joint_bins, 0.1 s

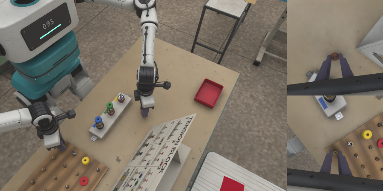R joints 104 59 -122 127 -96 70 14, 349 -246 25, 0 0 -100, 80 -60 0, 18. L joints 92 18 -110 77 96 -72 105, 521 89 11, 0 0 -100, 74 -67 0, 28. Torso joints 382. Base. Camera 801 -361 915, -30 48 -83, 82 58 3

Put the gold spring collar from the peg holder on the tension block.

128 128 128 128 128 128 128 29 127 128 129 128 127 128 117 76 128 128 128 128
